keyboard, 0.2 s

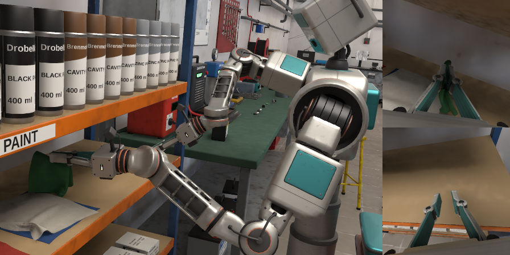R -100 441 1461, -80 59 10, 12 0 99, 26. L -337 373 1110, -98 7 17, 17 -10 98, 3. Camera 1424, 2 23 97, 100 -9 0

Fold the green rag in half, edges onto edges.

L> a6 f16 s26 i4 e1 l7 z2
